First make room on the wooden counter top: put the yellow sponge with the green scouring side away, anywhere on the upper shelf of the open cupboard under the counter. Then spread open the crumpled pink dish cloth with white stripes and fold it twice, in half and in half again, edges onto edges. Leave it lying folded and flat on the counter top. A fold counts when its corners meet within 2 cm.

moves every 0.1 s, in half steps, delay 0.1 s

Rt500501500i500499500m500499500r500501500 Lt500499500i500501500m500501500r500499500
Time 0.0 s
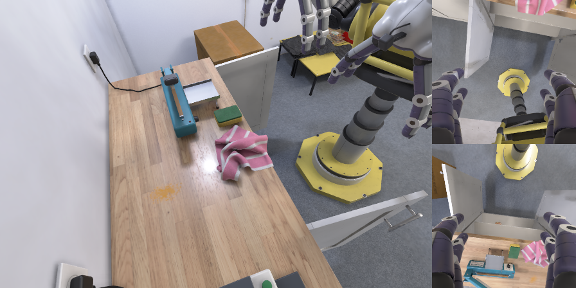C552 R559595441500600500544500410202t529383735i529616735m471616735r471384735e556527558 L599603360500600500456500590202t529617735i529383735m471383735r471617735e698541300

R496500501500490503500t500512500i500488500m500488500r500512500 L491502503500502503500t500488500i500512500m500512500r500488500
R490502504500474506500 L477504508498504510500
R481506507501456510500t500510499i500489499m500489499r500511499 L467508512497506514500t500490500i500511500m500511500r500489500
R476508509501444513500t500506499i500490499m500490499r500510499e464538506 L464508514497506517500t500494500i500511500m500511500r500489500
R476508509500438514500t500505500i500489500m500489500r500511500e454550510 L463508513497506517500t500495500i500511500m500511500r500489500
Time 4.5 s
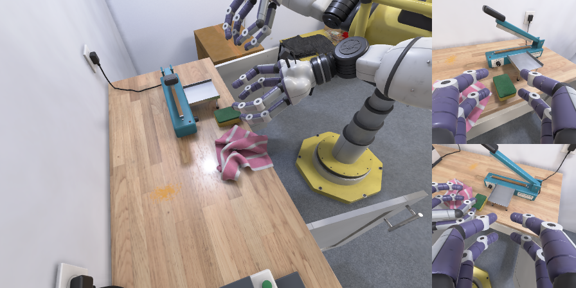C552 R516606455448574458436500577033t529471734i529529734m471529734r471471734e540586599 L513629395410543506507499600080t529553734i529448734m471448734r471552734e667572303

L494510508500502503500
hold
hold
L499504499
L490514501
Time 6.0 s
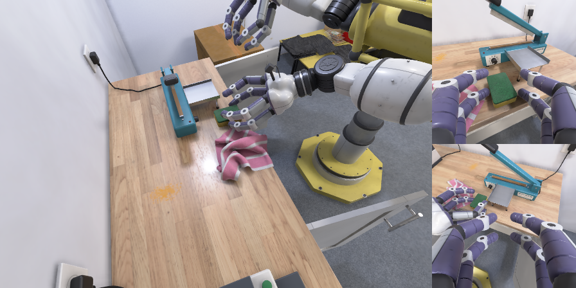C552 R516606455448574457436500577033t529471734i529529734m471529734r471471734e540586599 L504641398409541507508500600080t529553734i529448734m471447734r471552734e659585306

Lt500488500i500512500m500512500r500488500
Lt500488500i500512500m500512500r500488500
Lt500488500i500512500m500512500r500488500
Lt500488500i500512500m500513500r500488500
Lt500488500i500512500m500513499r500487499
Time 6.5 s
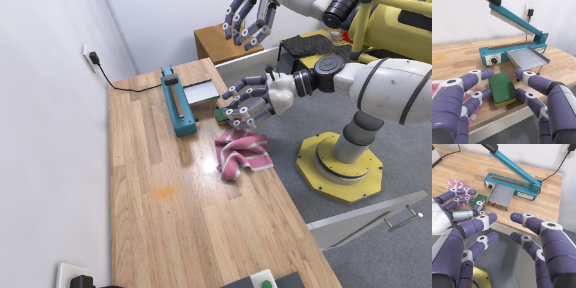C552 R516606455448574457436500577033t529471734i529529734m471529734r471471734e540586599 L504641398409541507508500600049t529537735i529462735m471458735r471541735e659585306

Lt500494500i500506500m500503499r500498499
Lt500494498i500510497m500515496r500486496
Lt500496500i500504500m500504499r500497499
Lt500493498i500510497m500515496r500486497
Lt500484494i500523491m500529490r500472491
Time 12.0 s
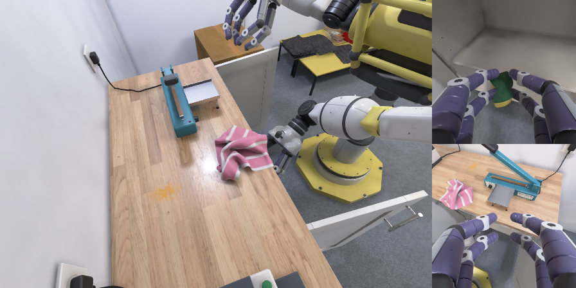C552 R516606455448574457436500577033t529471734i529529734m471529734r471471734e540585599 L531719375431557455446501584024t529525735i529475734m471475735r471525734e638603330

hold
Lr500483495
L500500500
L496502498m500518492
L477506496
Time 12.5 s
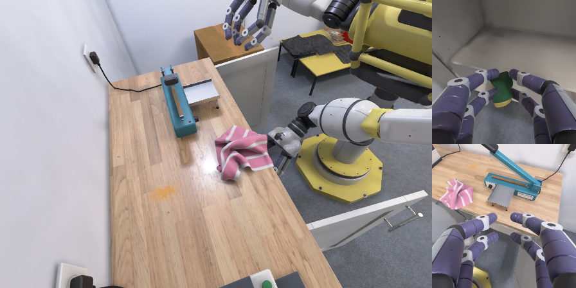C552 R516606455448574457436500577033t529471734i529529734m471529734r471471734e540586599 L531720375431557456447500585024t529525735i529475734m471475735r471525735e638604329

L455510493
L431512491
L418512489m500517493
L414512482e485522528
L416510475m500517494r500484494
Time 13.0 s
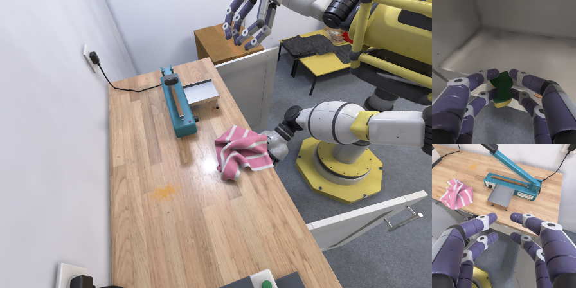C552 R516606455448574458436500577033t529471734i529529734m471529734r471471734e540585599 L515723373432558455446501584024t529525735i529475734m471475734r471525735e636609333

L416504469
L419508466
L436514473
L457522480
L476530489e502542496
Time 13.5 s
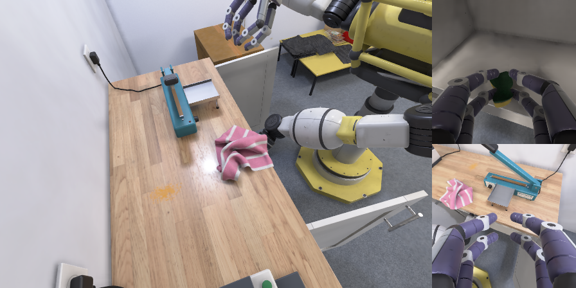C552 R516606455448574458436500577033t529471734i529529734m471529734r471471734e540585599 L495726365432559455445501584024t529525735i529475734m471475734r471524734e633616340

L487532495e506554486
L496522498e505538490
L499506499e503514494
Le500502497
hold
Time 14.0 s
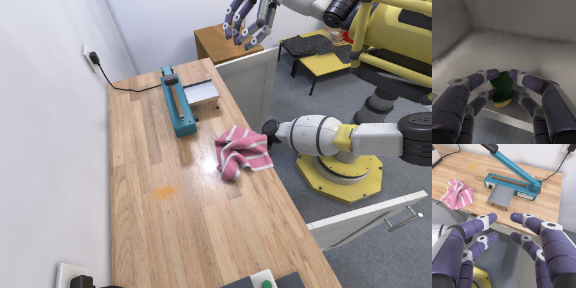C552 R516606455448574457436500577033t529471734i529529734m471529734r471471734e540585599 L493731364431558456446500584024t529525735i529475734m471475734r471524734e633625339

Lm500518494r500485495
Lt500510500i500491500m500508495r500495496
Lt500521500i500479500m500493496r500510497
Lt500524500i500476500m500484497r500518497
Lm500484498r500518498
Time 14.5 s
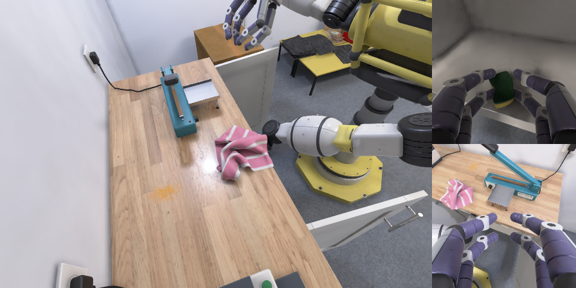C552 R516606455448574457436500577033t529471734i529529734m471529734r471471734e540586599 L493732364431557456446500584053t529540735i529462735m471467733r471534733e633625339

Lm500487499r500515499
Lm500490500r500511500
Lm500493501r500505501
Lm500497503r500500503
hold
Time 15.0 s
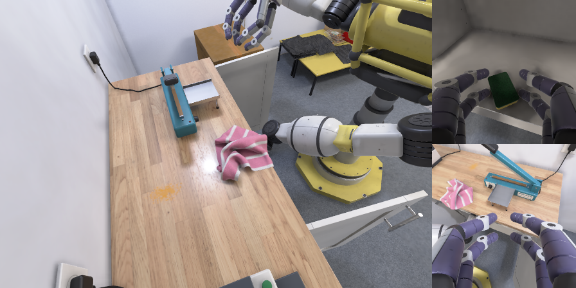C552 R516606455448574457436500577033t529471734i529529734m471529734r471471734e540586599 L493732364431557456446500584076t529551735i529449735m471449732r471553732e633625339

hold
hold
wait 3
L504494502
L513482507
L522470512
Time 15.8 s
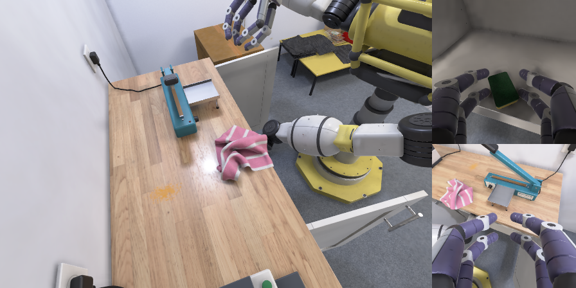C552 R516606455448574457436500577033t529471734i529529734m471529734r471471734e540586599 L493731364431557456447500585076t529551735i529449735m471449734r471551735e633625339

L533464518
L549468523
L569478526
L585488529
L591494532
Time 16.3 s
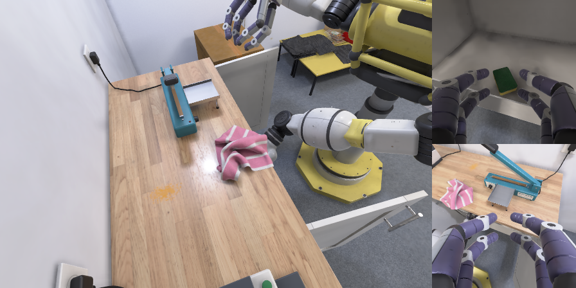C552 R516606455448574457436500577033t529471734i529529734m471529734r471471734e540586599 L507723370430557457447499585076t529551735i529449735m471449734r471551735e636617333

L591494530
L592492531e504478493
L593480525
L587462520
L582450511
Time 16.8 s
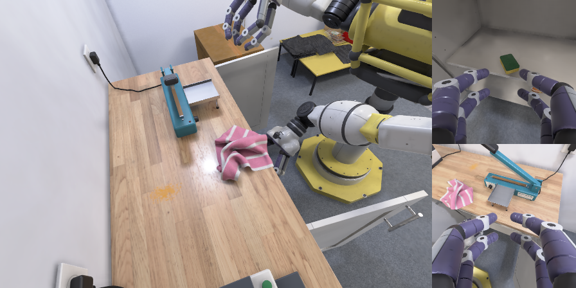C552 R516606455448574457436500577033t529471734i529529734m471529734r471471734e540586599 L532718378429557458448499585076t529551735i529449735m471449734r471551735e639611326

L568442505
L555444500
L541454497e512458492
L527470499
L511488500
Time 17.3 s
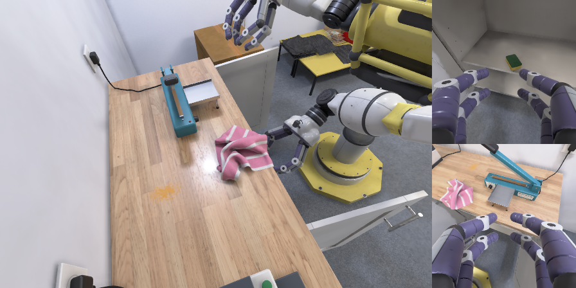C552 R516606455448574457436500577033t529471734i529529734m471529734r471471734e540586599 L547705379430557458448499585076t529551735i529449735m471449734r471551735e645600319

L503498500
hold
hold
L502476493499502499500t500490500i500509500m500509500r500490500
L503448486499508499500t500488500i500512500m500512500r500488500
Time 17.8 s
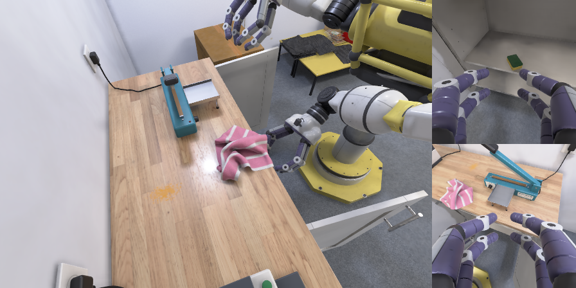C552 R516606455448574457436500577033t529471734i529529734m471529734r471471734e540586599 L548704379431558457447500585076t529551735i529450735m471449734r471551735e645598320

L503420480500512497500t500489500i500511500m500512500r500489500
L505404476502514496500t500493498i500510498m500510498r500490498
L505392470502516496500t500498500i500502500m500503500r500497500e572414443
L507388472502518496500e579414444
L507386472502518496500r500502501e584420449
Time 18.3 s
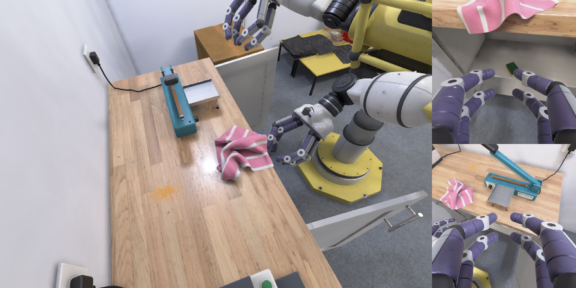C552 R516606455448574457436500577033t529471734i529529734m471529734r471471734e540586599 L549681373427559465458502591048t529537734i529463734m471463734r471536734e657582309

L507390472502518496500e585430453
L505390470500518497500e588434456
L507386469500518497500e590438459
L505390470502518496500e589446463
L501388469502518496500e589452466
